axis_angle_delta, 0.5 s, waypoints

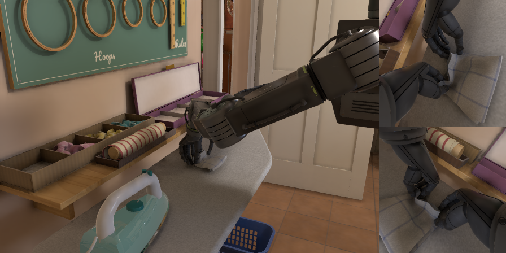R 566 -106 903, -14 28 -95, 96 29 -5, 21, tips 12 23 105, 18 56 105, 3 56 105, -10 57 102, -23 58 92. L 558 -22 897, -21 18 -96, -81 52 27, 0, tips 14 -38 102, 18 -48 106, 4 -46 104, -11 -42 102, -23 -44 92. Base. Camera 37 911 1366, 48 -82 -30, -87 -50 0

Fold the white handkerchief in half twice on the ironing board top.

right position: 0.7 -0.8 0.9; rotation: -0.05 -0.87 -0.49 7.4; gripper: 2.3; thumb: 0.0 -0.1 0.0; index: 0.0 0.0 0.0; middle: 0.0 0.1 0.0; ring: 0.0 0.1 0.0; little: 0.0 0.1 0.0
left position: 0.1 0.0 0.2; rotation: -0.64 -0.49 0.59 4.5; gripper: 0.4; thumb: -0.2 1.0 0.2; index: -0.1 -0.2 0.0; middle: 0.0 -0.5 0.1; ring: 0.0 -1.0 0.0; little: 0.0 -0.6 0.0
